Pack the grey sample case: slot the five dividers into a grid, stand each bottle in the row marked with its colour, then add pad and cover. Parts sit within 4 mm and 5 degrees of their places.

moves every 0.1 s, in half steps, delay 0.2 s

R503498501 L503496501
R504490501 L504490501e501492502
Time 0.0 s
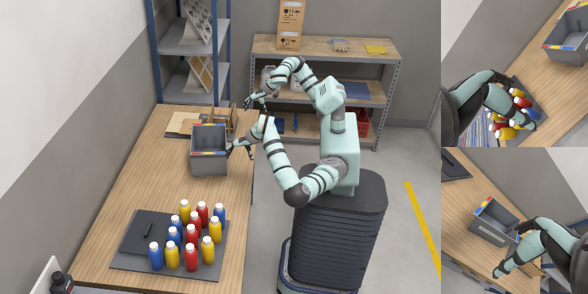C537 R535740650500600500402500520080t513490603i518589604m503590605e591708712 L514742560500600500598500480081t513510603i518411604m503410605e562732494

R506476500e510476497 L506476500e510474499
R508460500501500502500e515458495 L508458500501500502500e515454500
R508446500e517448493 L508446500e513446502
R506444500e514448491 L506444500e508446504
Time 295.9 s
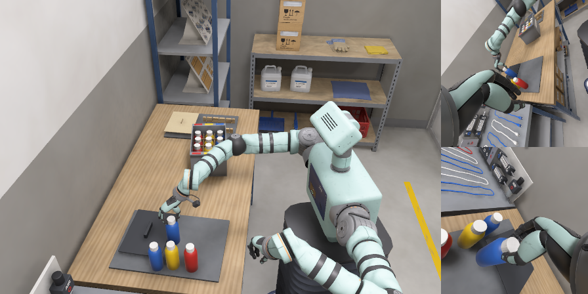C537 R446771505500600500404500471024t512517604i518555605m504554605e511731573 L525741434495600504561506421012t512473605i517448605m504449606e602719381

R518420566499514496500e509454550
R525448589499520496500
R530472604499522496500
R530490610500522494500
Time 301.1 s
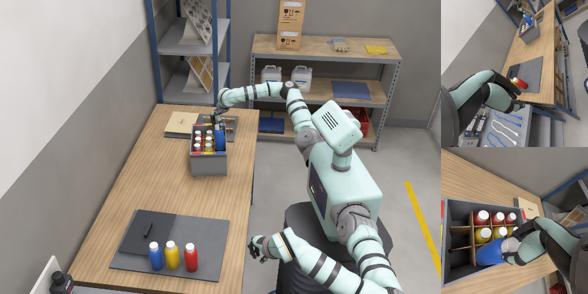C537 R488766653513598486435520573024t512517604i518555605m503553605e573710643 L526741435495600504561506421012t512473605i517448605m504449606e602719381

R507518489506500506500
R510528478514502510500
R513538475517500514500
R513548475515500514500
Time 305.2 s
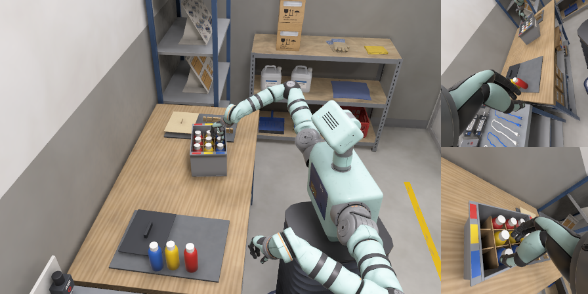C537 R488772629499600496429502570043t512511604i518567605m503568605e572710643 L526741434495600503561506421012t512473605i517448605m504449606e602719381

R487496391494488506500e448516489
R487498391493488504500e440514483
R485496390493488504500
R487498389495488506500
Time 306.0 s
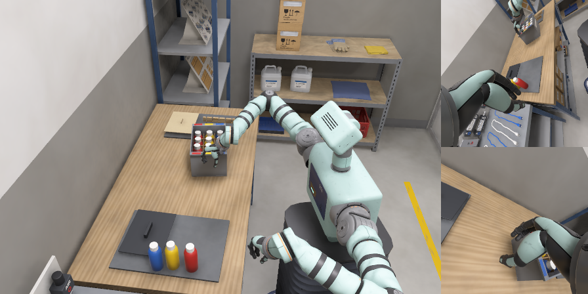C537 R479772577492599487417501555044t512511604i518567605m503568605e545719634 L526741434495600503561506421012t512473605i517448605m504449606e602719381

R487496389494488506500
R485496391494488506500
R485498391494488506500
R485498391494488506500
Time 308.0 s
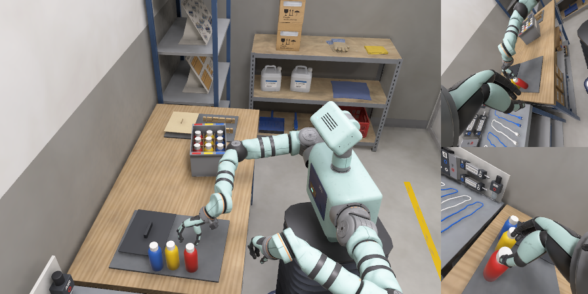C537 R465782484486594468403493524044t512511604i518568605m503568605e511738565 L526741434495600504561506421012t512473605i517448605m504449606e602719381

hold
hold
R500496506
R500498508
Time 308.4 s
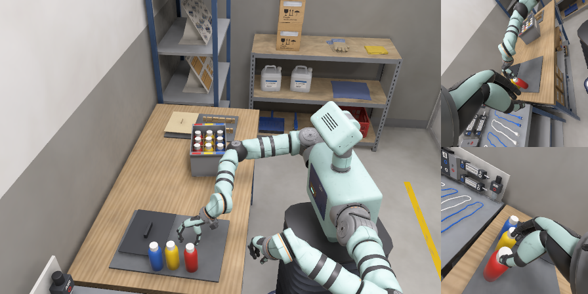C537 R465782484486594468403493524044t512511604i518568605m503568605e511738565 L526741434495600504561506421012t512473605i517448605m504449606e602719381

R502498506
hold
hold
R503508501
R503522503
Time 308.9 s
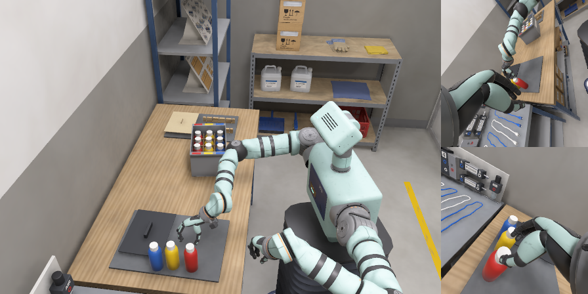C537 R465782484486594468403493524044t512511604i518568605m503568605e511738566 L526741434495600504561506421012t512473605i517448605m504449606e602719381

R501528504
R501530502
R503528501
R503524503
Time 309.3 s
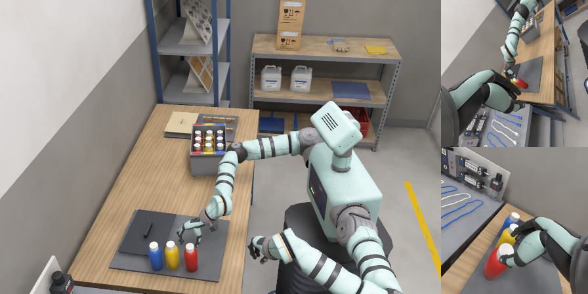C537 R464788484486594468403493524044t512511604i518568605m503568605e512742566 L526741434495600504561506421012t512473605i517448605m504449606e602719381

R503512503
hold
hold
Rt500504500i500497500m500497500
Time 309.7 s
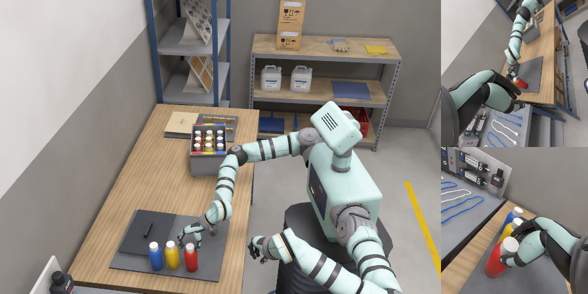C537 R465792484486594468403493524044t512511604i518568605m503568605e512744565 L526741434495600504561506421012t512473605i517448605m504449606e602719381

Rt500506500i500495500m500495500
Ri500495500
Rt500505500i500495500m500495500
Rt500499500i500494500m500495500
Ri500494500m500495500
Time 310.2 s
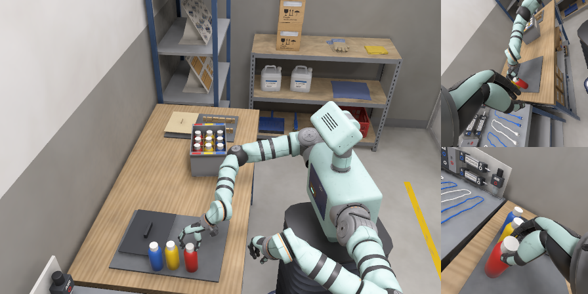C537 R465792484486594468403493524035t513515605i518563606m503563605e512744565 L526741434495600504561506421012t512473605i517448605m504449606e602719381

Ri500494500m500495500
Ri500494500m500495500
Ri500494500m500495500
Ri500499500m500495500
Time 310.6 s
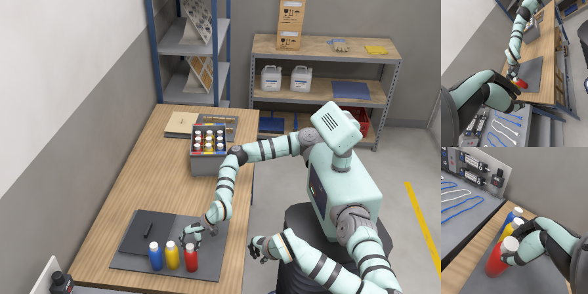C537 R465792484486594468403493524029t512514605i518556606m503556605e512744565 L526741434495600504561506421012t512473605i517448605m504449606e602719381

Rm500495500
Rm500497500
Rt501508499i500492498m500499499
Rt501514498i499489497m500498498
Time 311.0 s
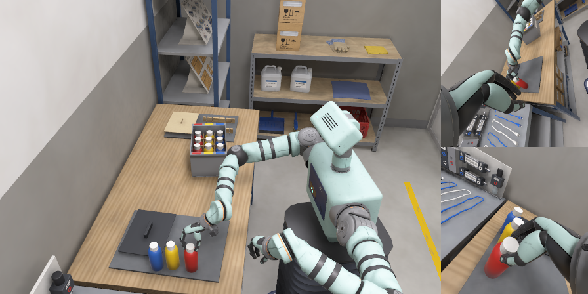C537 R465792485485594468403493524028t513513605i518555606m503552606e512744565 L526741434495600504561506421012t512473605i517448605m504449606e602719381

Rt501514498m500497498
Rt501514498m501496499
Ri500490497
hold
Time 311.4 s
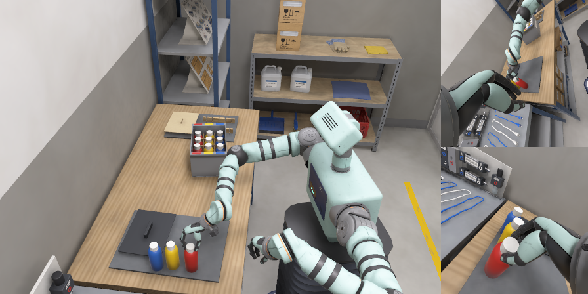C537 R465792484486594468403493524025t513514605i517553606m503552605e512744565 L526741434495600504561506421012t512473605i517448605m504449606e602719381

hold
R501478502
R501458502
R503434501t501515497m500496498e495460506
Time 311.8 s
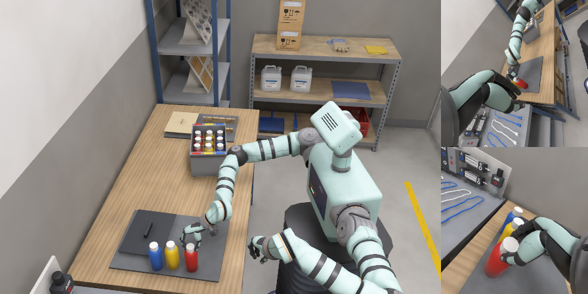C537 R464790484486594468403493524025t512514605i518553606m504552605e512744565 L525741434495600504561506421012t512473605i517448605m504449606e602719381

R503414503i499490497
R503398503t502517497i499489497m500495498
R504388505t502519496i499487496m500494498
R503390518
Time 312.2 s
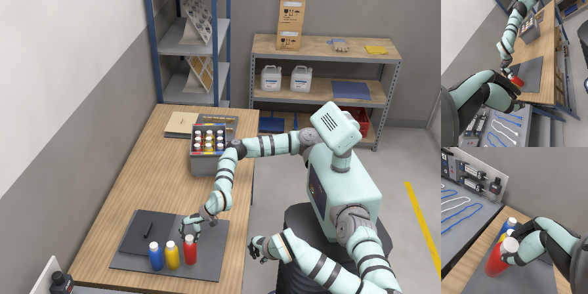C537 R464774484485594468403493524025t512515605i519553606m504552605e511734566 L526741434495600504561506421012t512473605i517448605m504449606e602719381

R503398537498504501500
R502418566498508501500t503518496
R500442590498510501500
R501468604500512500500
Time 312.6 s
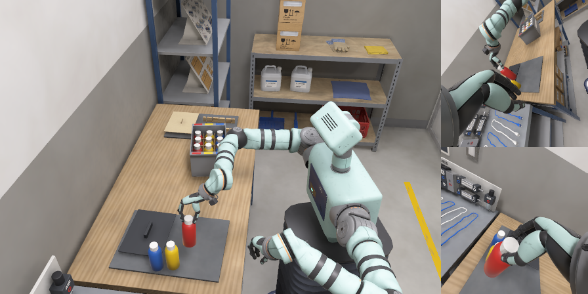C537 R465752495484593468404493527024t512515605i519552606m504552605e511723573 L526741434495600504561506421012t512473605i517448605m504449606e602719381

R503488612500512500500e515488590
R503496612500512500500e521492590
R501498613497514499500e527498588
R501496613498514501500e533500588
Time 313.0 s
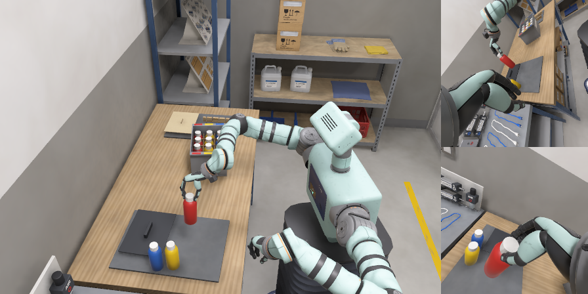C537 R465749518480593468407492536024t512515604i519552606m504552605e515720593 L525740434495600504561506421012t512473605i517448605m504449606e602719381

R503500612500514500500e539500586
R501498613500514500500
R501500613500512500500
R501500613499512498500
